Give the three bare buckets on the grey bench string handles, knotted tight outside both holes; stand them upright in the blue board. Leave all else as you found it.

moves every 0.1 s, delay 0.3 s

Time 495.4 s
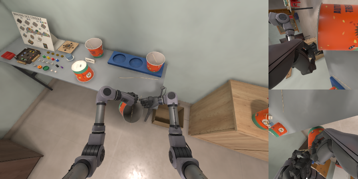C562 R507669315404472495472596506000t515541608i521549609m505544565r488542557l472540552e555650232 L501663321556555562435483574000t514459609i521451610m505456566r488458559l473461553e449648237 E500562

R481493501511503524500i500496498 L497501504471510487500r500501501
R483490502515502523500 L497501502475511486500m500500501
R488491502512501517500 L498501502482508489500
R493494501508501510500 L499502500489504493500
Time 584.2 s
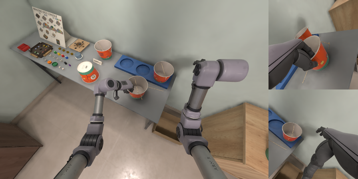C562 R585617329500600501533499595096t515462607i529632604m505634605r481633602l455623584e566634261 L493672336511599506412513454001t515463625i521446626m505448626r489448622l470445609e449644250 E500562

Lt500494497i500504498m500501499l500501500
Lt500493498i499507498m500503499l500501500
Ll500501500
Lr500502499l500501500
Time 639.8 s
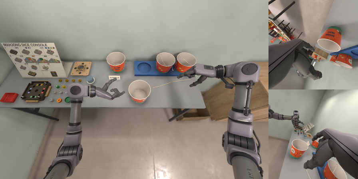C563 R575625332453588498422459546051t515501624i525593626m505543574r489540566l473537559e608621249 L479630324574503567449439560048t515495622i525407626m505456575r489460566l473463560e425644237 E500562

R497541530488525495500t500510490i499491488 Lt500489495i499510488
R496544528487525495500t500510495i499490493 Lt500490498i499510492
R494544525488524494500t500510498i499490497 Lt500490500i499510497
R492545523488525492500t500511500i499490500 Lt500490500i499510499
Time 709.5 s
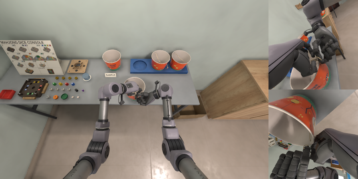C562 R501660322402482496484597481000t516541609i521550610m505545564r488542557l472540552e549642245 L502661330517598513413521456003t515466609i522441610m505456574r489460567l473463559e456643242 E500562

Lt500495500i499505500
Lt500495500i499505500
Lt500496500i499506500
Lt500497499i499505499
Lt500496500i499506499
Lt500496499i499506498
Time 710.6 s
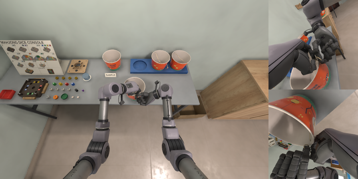C562 R501660322402482496484597481000t516541609i521550610m505545564r488542557l472540552e549642245 L503661330517598513413521456000t515460609i521450610m505456574r489460566l473463559e456643242 E500562

Lm500500497r500500497
Lm500500497r500500497l500500498
Lm500500497r500500497l500500498
Lt502493497m500500497r500500497l500500498
Lm500500497r500499497l500499498
Lm500500497r500499497l500499498
Lm500500497l500499498
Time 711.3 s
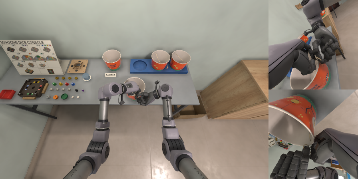C562 R501660322402482496484597481000t516541609i521550610m505545564r488542557l472540552e549642245 L502661330517598513413521456000t515459608i521451609m505456568r489460561l473463555e456643242 E500562

Ri500496497m500500501r500500501 Lm500500497r500499498l500499498
Rt500504498i500497498r500500502l500500501 Lm500499498
Rt500503498m500499503r500499502l500499502 Lr500499499l500499499
Rm500499503r500499503 Lr500499499l500499499
Rt500502499m500499503l500499502
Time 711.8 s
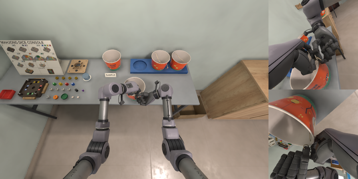C562 R501660322402482496484597481000t516541609i521550610m505545565r488542558l472540552e549642245 L502661330517598513413521456000t515459608i521451609m505456563r488458556l473461552e456643242 E500562

Ri500498499m500500503r500499503l500499502
Rl500500502
Rm500500502r500500502l500500502
R500500499m500500502
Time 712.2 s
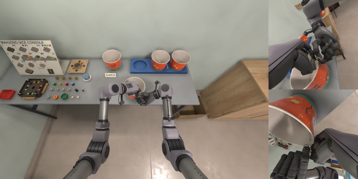C562 R501660322402482496484597481000t515540609i521550610m505544568r488541560l473538554e549642245 L502661330517598513413521456000t515459608i521451609m505455563r488457556l472460551e456643242 E500562

R500500498r500500501
R500501497l500500501
R499501497
R499501496r500500501
hold
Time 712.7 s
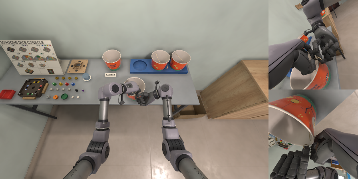C562 R501660322402482496484597481000t515540609i521550610m505544571r489541563l473538557e549642245 L502661330517598513413521456000t515459608i521451609m505455563r488457556l472460551e456643242 E500562

R500501497m500500501
hold
hold
hold
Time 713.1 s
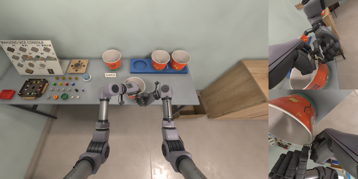C562 R501660321402482496484597481000t515540609i521550610m505544571r489541564l473538557e548642244 L502661330517598513413521456000t515459608i521451609m505455563r488457556l472460551e456643242 E500562

Rt501504498i500496497m500500499
Rt501505498i500495497m500500497r500500497l500500498
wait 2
R500500500t500502498i500499498r500500501
Rt500496499i500506499m500500503r500500503l500500502
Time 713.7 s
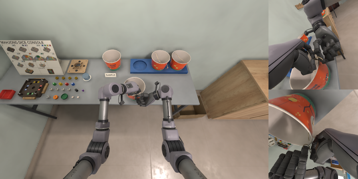C562 R501660321402482496484597481000t515540609i521549610m505544570r489541562l473538556e548642244 L502661330517598513413521456000t515459608i521451609m505455563r488457556l472460551e456643242 E500562

Rt500492501i501511500m500500505r500499505l500499504
Rt500492501i501511501
Rt500495500i500506501
Ri500502500
hold
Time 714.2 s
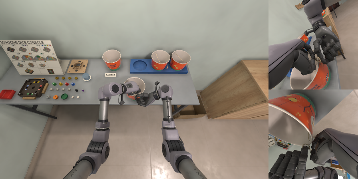C562 R501660321402482496484597481000t515537608i522554609m505544572r489540564l473538557e548642244 L503660330517598513413521456000t515459608i521451609m505455563r488457556l472460551e456643242 E500562

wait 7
R502501499
R504501499
R506501498
R508501498
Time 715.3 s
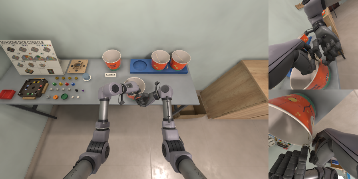C562 R501660321402482496484597481005t515532608i522561610m505544574r489540566l473537559e548642244 L502661330517598513413521456000t515459608i521451609m505455563r488457556l472460551e456643242 E500562

R508502499
R506501499
hold
hold
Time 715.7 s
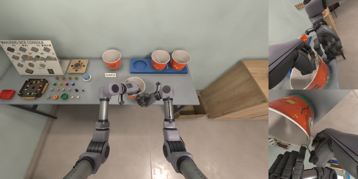C562 R503661320402482496484597481005t515532608i522561610m505544574r489540566l473537559e551643243 L502661330517598513413521456000t515459608i521451609m505455563r488457556l472460551e456643242 E500562

R500500500
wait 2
R500501500499500500500
R500503500499500501500
R500504501499500502500
R500505502499500502500
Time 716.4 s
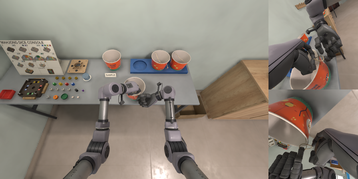C562 R504661320402482496484597481005t515532608i522561610m505544574r489540566l473537559e552643243 L502661330517598513413521456000t515459608i521451609m505455563r488457556l472460551e456643242 E500562

R498502504500500502500
R495500505
R491498504
R489498503
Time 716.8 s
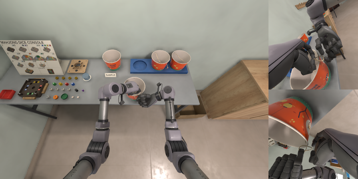C562 R504663320402480496481596479005t515532608i522561610m505544574r489540566l473537559e552642244 L503661330517598513413521456000t515459608i521451609m505455563r488457556l472460551e456643242 E500562

R490498501
R494499500
R497499500
hold
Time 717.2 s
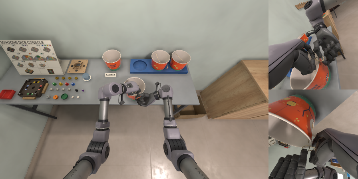C562 R501662322402479496480596479005t515532608i522561610m505544574r489540566l473537559e549642245 L502661330517598513413521456000t515459608i521451609m505455563r488457556l472460551e456643242 E500562

hold
hold
hold
hold
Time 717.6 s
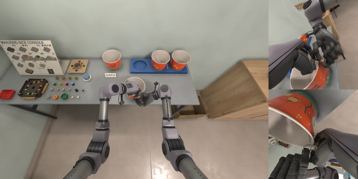C562 R499662322402479496480596480005t515532608i522561610m505544574r489540566l473537559e549642245 L502661330517598513413521456000t515459608i521451609m505455563r488457556l472460551e456643242 E500562

R499500500
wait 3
Rt500504500i500496500
Rt500506500i499495500
hold
Ri499495500
Rt500502500i499495500
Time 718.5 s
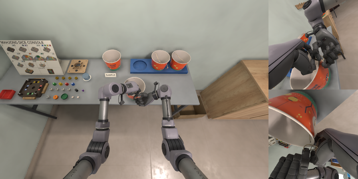C562 R499662322402479496480596480004t515533608i522560610m505544574r489540566l473537559e548642245 L502661330517598513413521456000t515459608i521451609m505455563r488457556l472460551e456643242 E500562

Rt500503500i499495500
Rt500503500i499495499
Rt500504500i499495499
Rt500505500i499495498
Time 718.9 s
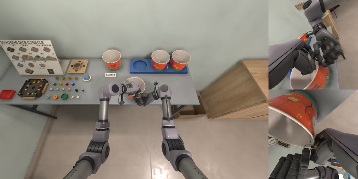C562 R499662322402479496480596480000t515538608i521553610m505544574r489540566l473537559e548642245 L502661330517598513413521456000t515459608i521451609m505455563r488457556l472460551e456643242 E500562

hold
Rt501506499
Rt501503498
Rt501505496i500495496m500500498r500501498l500500498
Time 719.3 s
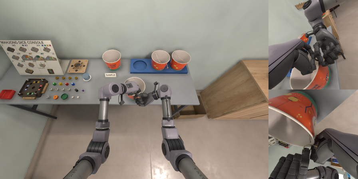C562 R499661322402479496480596480000t515541610i521550610m505544574r489540566l473537559e548642245 L502661330517598513413521456000t515459608i521451609m505455563r488457556l472460551e456643242 E500562

Rt501506496i499494496m500500497r500500497
Rm500500497l500500497
Rm500500497r500500497
Rm500500497r500500497l500500498
Rm500500497l500500498
Rm500500497r500500497l500500498
Rm500500497l500501498
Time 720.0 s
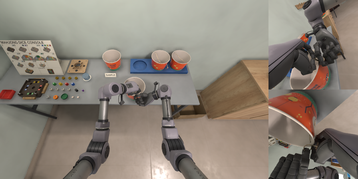C562 R499662322402479496480596480000t514542609i521549609m505544571r489540563l473537557e548642245 L502661330517598513413521456000t515459608i521451609m505455563r488457556l472460551e456643242 E500562

Rm500500497r500501498l500501498
Lt502494497i500505497r500500501l500500501
Rm500501498r500501499l500501499 Lt501500499i500498499m500501505r500501504l500501504
Rr500501499l500501499 Lt501506500i501492500m500502508r500503507l500501506
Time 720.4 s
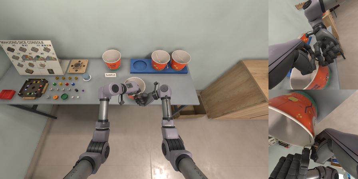C562 R499662322402479496480596480000t514542609i521549609m505544567r489540559l473538554e548642245 L502661330517598513413521456000t515459608i521451609m505455563r488457556l472460551e456643242 E500562

Rr500501499 Lt501508501i501490501m500500507r500501506l501502507
Rr500501499 Lt501508501i501490501m500500506r500501506
Lt500504501i500495501m500500504r500500504l500501503
Lt500501500i500499500r500501503
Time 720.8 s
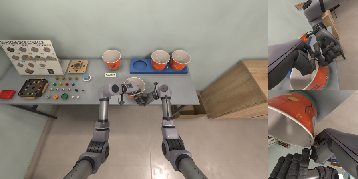C562 R499662322402479496480596480000t514542609i521549609m505545564r488541558l473539553e548642245 L502661330517598513413521456000t515460608i521448608m505456567r488459559l473461554e456643242 E500562

hold
Lm500500501
hold
hold
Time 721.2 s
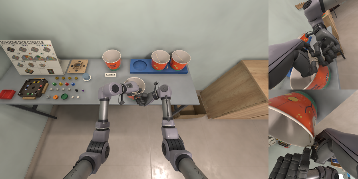C562 R499662322402479496480596480000t514542609i521549609m505545564r488542557l472539552e548642245 L503661330517598513413521456003t516467609i522440610m505457574r489460566l473462559e456643242 E500562

hold
L500499500
L500497500
L499495500
L498492499
L498490498
L498489498
L499491499
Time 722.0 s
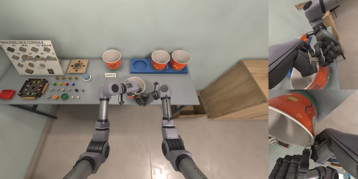C562 R499662322402479496480596480000t514542609i521549609m505545564r488542557l472539552e548642245 L502659330517598513413521456003t516467609i522440610m505457574r489460566l473462559e456642242 E500562

L499493500
L499496500
hold
hold
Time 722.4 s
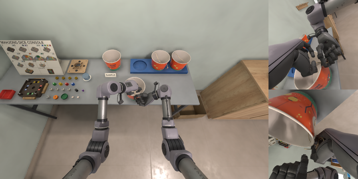C562 R499662322402479496480596480000t514542609i521549609m505545564r488542557l472539552e548642245 L502655329517598513413521456003t516467609i522440610m505457574r489460566l473462559e456642243 E500562

hold
hold
hold
L500502500t500501500i500499500
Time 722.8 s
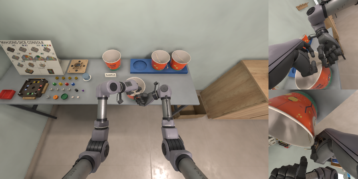C562 R499662322402479496480596480000t514542609i521549609m505545564r488542557l472539552e548642245 L501654329517598513413521456003t516467609i522440610m505457574r489460566l473462559e456642244 E500562

L501505500
L501509500
L500512500
L500513501
L501512501
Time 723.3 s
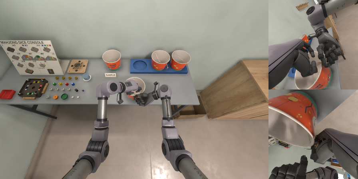C562 R499662322402479496480596480000t514542609i521549609m505545564r488542557l472539552e548642245 L502656329517598513413521456004t516467609i522440610m505457574r489460566l473462559e456642243 E500562

L502509501
L501506501
L500503501
L500501500
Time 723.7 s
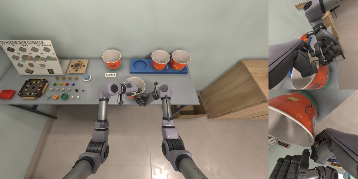C562 R499662322402479496480596480000t514542609i521549609m505545564r488542557l472539552e548642245 L502661330517598513413521456005t516468609i522440610m505457574r489460566l473462559e456643242 E500562

hold
hold
Lt500496500i500503500
Lt500495500i500505500
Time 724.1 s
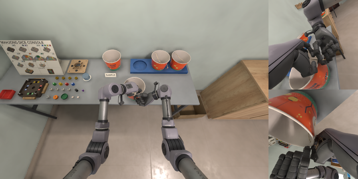C562 R499662322402479496480596480000t514542609i521549609m505545564r488542557l472539552e548642245 L502662330517598513413521456005t516468609i522440610m505457574r489460566l473462559e456643242 E500562

Lt500495500
Lt500496500i500505500
Lt500497500i500505500
Lt500497500i500505500
Lt500497500i500505500
